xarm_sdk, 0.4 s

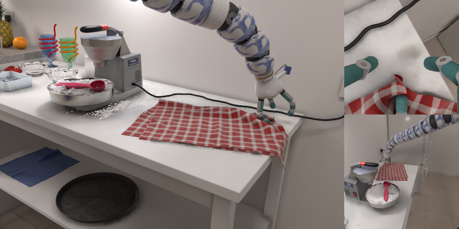R 894 -637 36, 44 -24 -87, -79 -57 -24, 71, tips 0 -44 147, 37 21 147, -37 21 146. Camera -138 -893 406, 78 51 -36, 56 -83 3
arm.set_servo_cartesian([894.3, -636.7, 35.9, -164.5, -25.7, -61.2])
arm.set_gripper_position(422)
arm.move_thumb(0.0, -44.5, 146.6)
arm.move_index(37.2, 21.2, 146.6)
arm.move_middle(-36.8, 21.3, 146.1)

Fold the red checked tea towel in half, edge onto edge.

arm.set_servo_cartesian([883.4, -631.7, 70.8, -165.5, -26.0, -59.9])
arm.set_gripper_position(546)
arm.move_thumb(0.0, -48.2, 146.4)
arm.move_index(41.4, 24.3, 147.0)
arm.move_middle(-55.8, 31.6, 144.9)
